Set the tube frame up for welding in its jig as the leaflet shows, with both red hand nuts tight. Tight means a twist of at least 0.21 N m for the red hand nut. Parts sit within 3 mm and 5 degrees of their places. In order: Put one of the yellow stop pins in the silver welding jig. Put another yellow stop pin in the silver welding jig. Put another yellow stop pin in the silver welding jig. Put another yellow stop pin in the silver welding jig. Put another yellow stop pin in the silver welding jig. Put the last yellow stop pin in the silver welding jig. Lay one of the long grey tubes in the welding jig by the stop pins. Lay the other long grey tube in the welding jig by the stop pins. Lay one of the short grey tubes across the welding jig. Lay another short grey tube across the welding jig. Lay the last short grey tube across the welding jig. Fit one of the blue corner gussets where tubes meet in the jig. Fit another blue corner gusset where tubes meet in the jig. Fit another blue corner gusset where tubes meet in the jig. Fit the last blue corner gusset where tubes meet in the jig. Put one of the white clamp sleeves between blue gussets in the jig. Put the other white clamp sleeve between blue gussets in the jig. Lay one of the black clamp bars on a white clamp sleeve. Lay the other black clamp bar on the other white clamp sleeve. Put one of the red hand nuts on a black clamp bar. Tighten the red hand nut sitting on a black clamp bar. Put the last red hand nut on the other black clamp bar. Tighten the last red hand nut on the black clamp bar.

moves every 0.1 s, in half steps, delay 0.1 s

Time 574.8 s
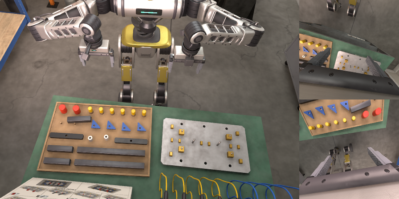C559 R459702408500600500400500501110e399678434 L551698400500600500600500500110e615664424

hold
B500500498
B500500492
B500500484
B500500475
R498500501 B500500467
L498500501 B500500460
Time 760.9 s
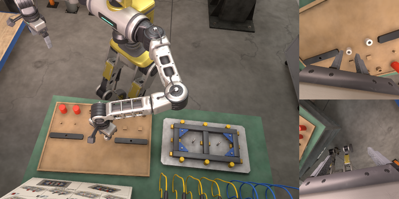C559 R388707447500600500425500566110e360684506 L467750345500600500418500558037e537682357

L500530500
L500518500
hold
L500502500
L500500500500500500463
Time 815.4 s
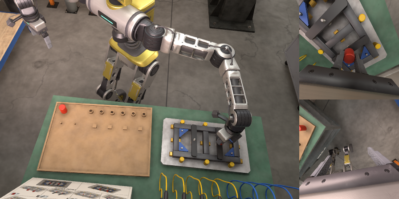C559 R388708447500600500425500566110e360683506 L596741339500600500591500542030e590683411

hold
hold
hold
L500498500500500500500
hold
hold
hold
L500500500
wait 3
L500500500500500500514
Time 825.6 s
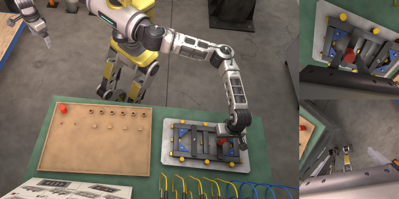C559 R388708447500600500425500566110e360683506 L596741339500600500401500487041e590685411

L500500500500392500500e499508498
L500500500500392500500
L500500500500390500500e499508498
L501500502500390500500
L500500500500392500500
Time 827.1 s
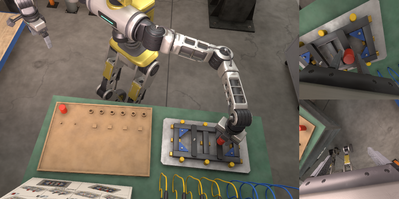C559 R388707447500600500425500566110e360683506 L596741339500600500575500434031e590687411

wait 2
L500500500500502500500
L500500500500530500500e499504498
L500500500500572500500
L500500500500598500500e500498500
L498500501500606500500
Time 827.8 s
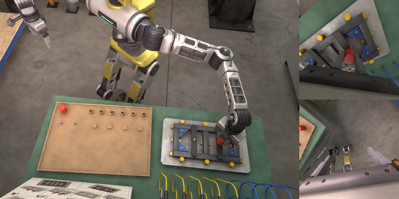C559 R388707447500600500425500566110e360683506 L596741339500600500548500413030e589687411

L499500503500610500500e501498502
L499500503500610500500
L499500503500610500500
L499500503500610500500e501496502
L499500504500608500500
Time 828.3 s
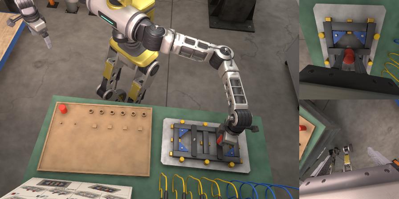C559 R388707447500600500425500566110e360683506 L596741338500600500461500408030e590686411

L499500504500608500500e501500502
L499500504500610500500
L499500504500610500500e500500508
L502500506500608500500
L502500506500608500500
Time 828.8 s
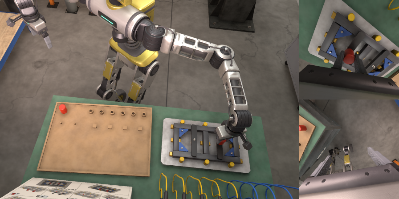C559 R388708446500600500425500566110e360683506 L596741338500600500400500494030e590685410

L502500506498608501500e502500506
L502500506498610501500
L504500505500610500500e501498504
L503500503500608500500
L503500503498608501500e501500504
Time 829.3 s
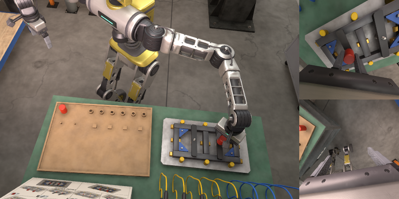C559 R388708447500600500425500566110e360683506 L596741339500600500441500581030e590684410

L503500503498608501500
L505500503500608500500e500502506
L505500503500608500500
L505500503498608501500e501502504
L504500501500610500500
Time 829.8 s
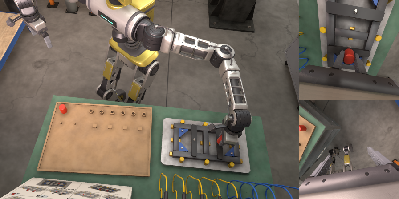C559 R388707447500600500425500566110e360683506 L596741339500600500527500596030e590683411

L504500501500610500500
L504500501500608500500e500502500
L504500501500580500500
L504498499500538500500
hold
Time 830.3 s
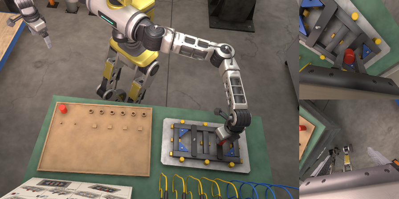C559 R388707447500600500425500566110e360683506 L596741339500600500593500535030e590683411

hold
L500500500500500500500
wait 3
L500500500500500500514
L500500500500500500511
hold
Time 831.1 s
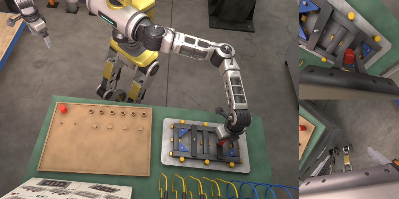C559 R388707447500600500425500566110e360683506 L596741339500600500595500531030e590683411

hold
L500500500500494500500
L502500499500458500500
L502500499500416500500e499504498
L502500499500396500500
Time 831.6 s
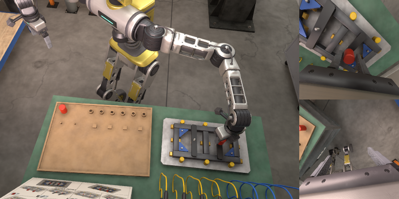C559 R388707447500600500425500566110e360683506 L596742339500600500591500542041e590683411

L500500500498392501500
L498500501498390501500e501502504
L500500500500390500500
L500500500501392502500e499508498
L500500500501392502500
